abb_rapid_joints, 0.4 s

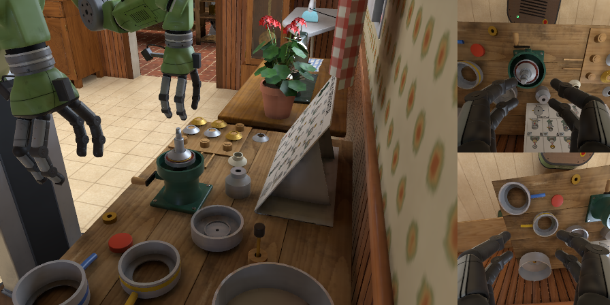R joints 12 24 -28 132 108 165 1, 475 -268 272, 18 1 -98, -6 100 0, 72, tips 18 -44 147, 18 44 147, -18 44 147, -18 -44 147. L joints -17 -12 59 61 54 -140 -10, 473 74 239, -2 0 -100, -15 99 0, 50, tips 19 33 146, 18 -33 146, -18 -33 146, -18 33 146. Torso joints 845. Base. Camera 924 -623 574, -37 79 -48, 90 43 1
T_ROB_R: MoveAbsJ [11.8,24.1,-27.6,131.7,107.7,165.2,0.9], vmax, fine, tool0;
T_ROB_R: g_MoveTo 71.5;
T_ROB_R: Set_thumb [18.4,-43.6,146.8];
T_ROB_R: Set_index [18.4,43.9,146.6];
T_ROB_R: Set_middle [-18.4,43.9,146.6];
T_ROB_R: Set_ring [-18.4,-43.8,146.8];
T_ROB_L: MoveAbsJ [-17.3,-12.4,59.4,61.0,54.0,-139.8,-10.3], vmax, fine, tool0;
T_ROB_L: g_MoveTo 50.3;
T_ROB_L: Set_thumb [18.7,33.1,145.9];
T_ROB_L: Set_index [18.4,-33.2,146.3];
T_ROB_L: Set_middle [-18.4,-33.3,146.3];
T_ROB_L: Set_ring [-18.4,33.2,146.5];
Set_torso [844.9];
Set_base [0.0,0.0,0.0];

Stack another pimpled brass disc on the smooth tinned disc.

T_ROB_R: MoveAbsJ [11.8,24.1,-27.6,131.7,107.8,165.1,1.0], vmax, fine, tool0;
T_ROB_R: g_MoveTo 71.6;
T_ROB_R: Set_thumb [18.4,-43.8,146.8];
T_ROB_R: Set_index [18.4,43.8,147.1];
T_ROB_R: Set_middle [-18.4,43.8,147.1];
T_ROB_R: Set_ring [-18.4,-44.1,147.1];
T_ROB_L: MoveAbsJ [-4.7,-15.1,53.2,67.0,49.9,-134.4,-26.7], vmax, fine, tool0;
T_ROB_L: g_MoveTo 50.7;
T_ROB_L: Set_thumb [18.7,32.9,146.0];
T_ROB_L: Set_index [18.4,-33.4,146.3];
T_ROB_L: Set_middle [-18.4,-33.4,146.2];
T_ROB_L: Set_ring [-18.4,33.3,146.4];
Set_base [0.0,0.2,0.0];
